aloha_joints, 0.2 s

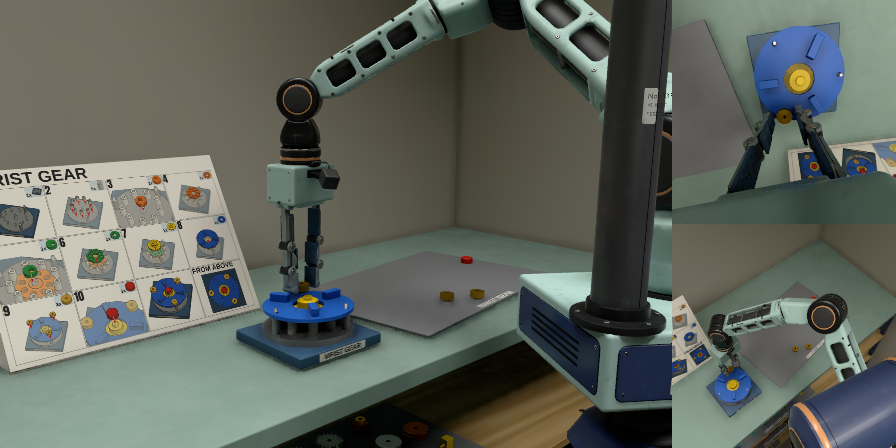R joints -18 48 49 92 -40 59 -144, 372 416 90, -1 0 -100, -68 73 1, 37. Torso joints 381. Base. Camera -691 492 386, 97 -12 -19, -12 -99 0
[-0.315, 0.843, 0.848, 1.603, -0.705, 1.029, -2.511, 0.27, 0.381, 0.000, 0.000, 0.000]

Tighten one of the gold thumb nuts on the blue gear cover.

[-0.318, 0.841, 0.845, 1.606, -0.707, 1.026, -2.505, 0.27, 0.381, 0.000, 0.000, 0.000]
